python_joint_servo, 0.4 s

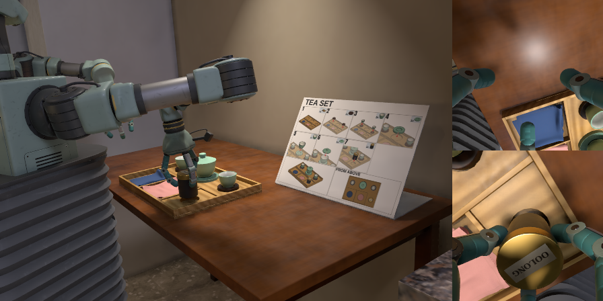R joints 105 57 -111 139 -128 101 49, 353 -271 79, 7 -10 -99, -100 -2 -7, 50, tips 0 -31 147, 30 17 147, -28 17 146. L joints 111 37 -110 99 -106 86 25, 545 179 158, 16 -7 -98, 97 -15 17, 75, tips 0 45 146, 39 -23 146, -39 -23 146. Torso joints 303. Base. Camera -536 -987 442, 82 52 -24, 52 -85 -7
right.servo_j([1.824, 1.003, -1.943, 2.428, -2.235, 1.754, 0.861])
right.gripper.move(0.050)
right.move_thumb(0.000, -0.031, 0.147)
right.move_index(0.030, 0.017, 0.147)
right.move_middle(-0.028, 0.017, 0.146)
left.servo_j([1.940, 0.646, -1.919, 1.732, -1.842, 1.503, 0.439])
left.gripper.move(0.075)
left.move_thumb(0.000, 0.045, 0.146)
left.move_index(0.039, -0.023, 0.146)
left.move_middle(-0.039, -0.023, 0.146)
torso.move(0.303)
base.move(0.000, 0.000, 0.000)

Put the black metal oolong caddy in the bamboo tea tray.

right.servo_j([1.788, 1.001, -1.956, 2.430, -2.272, 1.737, 0.882])
right.gripper.move(0.035)
right.move_thumb(0.000, -0.015, 0.141)
right.move_index(0.009, 0.004, 0.138)
right.move_middle(-0.009, 0.007, 0.138)
left.gripper.move(0.076)
left.move_thumb(0.000, 0.046, 0.146)
left.move_index(0.040, -0.023, 0.146)
left.move_middle(-0.040, -0.022, 0.146)
